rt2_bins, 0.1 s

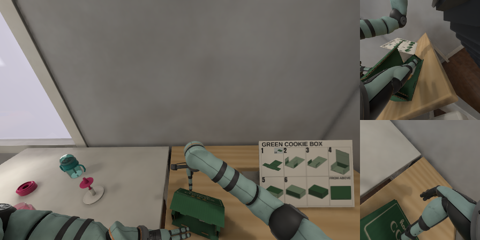R 507 15 882, -29 -2 -96, 96 5 -29, 81, tips 13 -10 103, 18 89 104, 3 90 105. L 312 83 783, 10 -20 -97, -42 88 -23, 24, tips 47 -87 63, 23 -122 80, 4 -126 89. Base. Camera 163 13 1381, 87 11 -49, 12 -99 -2

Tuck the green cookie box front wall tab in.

0 126 123 128 129 128 122 0 128 128 128 128 128 128 128 128 128 129 128 142 128 129 117 179 128 128 128 128 128 128 128 125 125 128 128 128
